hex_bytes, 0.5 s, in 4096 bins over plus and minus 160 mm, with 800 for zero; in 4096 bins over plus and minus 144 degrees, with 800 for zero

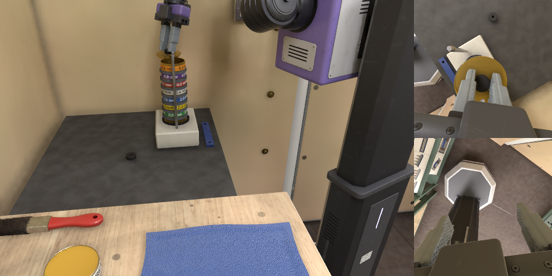R 313 213 1108, 0 100 0, 66 0 75, 94. L -121 248 1004, -19 94 -28, -84 0 54, 23. Base. Camera 1339, 0 49 87, 100 1 0

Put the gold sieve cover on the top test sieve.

8008008008008008000007DD7ED812800800800DF6800800800
